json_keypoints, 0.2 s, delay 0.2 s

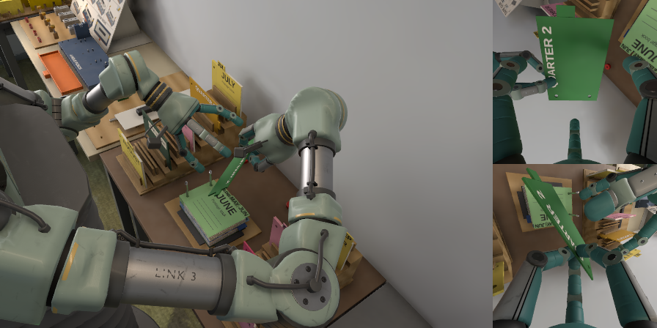R 518 -84 272, -7 57 -82, 53 72 46, 0, tips 0 -6 145, 8 5 146, -5 2 146. L 480 -24 259, 48 -68 -55, -53 28 -80, 138, tips 0 77 147, 67 -38 147, -66 -39 147. Base. Camera 136 -542 870, 43 53 -73, 81 -58 5
{"right": {"points": [526.0, -152.7, 369.9, 512.4, -91.4, 267.2, 522.9, -77.0, 276.3], "thumb": [0.0, -6.3, 145.1], "index": [8.2, 5.0, 146.0], "middle": [-5.0, 2.3, 145.9]}, "left": {"points": [423.2, 58.3, 325.6, 438.1, -1.9, 196.0, 522.4, -45.6, 322.3], "thumb": [0.0, 77.4, 146.5], "index": [66.9, -38.4, 146.5], "middle": [-66.2, -38.6, 146.6]}, "base": [0.0, 0.0, 0.000]}

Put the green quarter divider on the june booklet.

{"right": {"points": [525.7, -152.7, 369.5, 504.1, -102.4, 259.8, 530.9, -65.9, 283.0], "thumb": [0.0, 15.8, 129.2], "index": [-22.4, -13.0, 119.4], "middle": [24.8, -13.8, 119.2]}, "left": {"points": [428.6, 51.6, 316.1, 446.4, -10.8, 188.0, 525.5, -54.3, 317.4], "thumb": [0.0, 77.5, 146.4], "index": [67.0, -38.1, 147.0], "middle": [-66.8, -38.4, 147.2]}, "base": [0.2, -0.1, 0.000]}
